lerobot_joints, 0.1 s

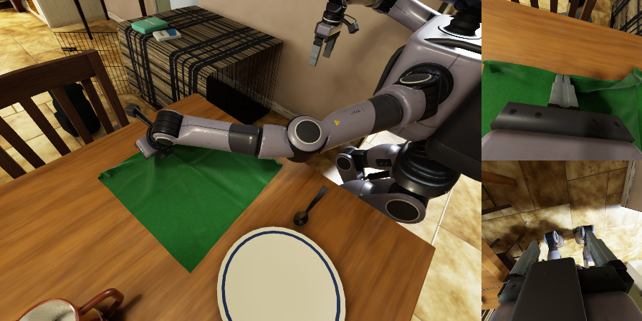R joints 103 6 -85 86 103 -97 81, 403 17 889, 0 0 -100, 0 -100 0, 94. L joints 63 65 -44 34 -90 60 -40, 531 705 780, 63 3 -78, 4 -100 -1, 2. Torso joints 207. Camera 40 888 1278, 42 -51 -75, -73 -68 6
{"right_j1.pos": 103.3, "right_j2.pos": 5.8, "right_j3.pos": -85.2, "right_j4.pos": 85.6, "right_j5.pos": 102.8, "right_j6.pos": -97.0, "right_j7.pos": 81.2, "right_grip.pos": 100, "left_j1.pos": 62.7, "left_j2.pos": 65.2, "left_j3.pos": -43.6, "left_j4.pos": 34.3, "left_j5.pos": -90.2, "left_j6.pos": 60.5, "left_j7.pos": -39.7, "left_grip.pos": 2, "t1.pos": 207.4}

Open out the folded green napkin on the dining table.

{"right_j1.pos": 103.3, "right_j2.pos": 5.7, "right_j3.pos": -85.2, "right_j4.pos": 85.4, "right_j5.pos": 102.8, "right_j6.pos": -97.0, "right_j7.pos": 81.2, "right_grip.pos": 100, "left_j1.pos": 62.8, "left_j2.pos": 64.9, "left_j3.pos": -43.7, "left_j4.pos": 33.6, "left_j5.pos": -90.4, "left_j6.pos": 60.5, "left_j7.pos": -40.0, "left_grip.pos": 0, "t1.pos": 207.3}
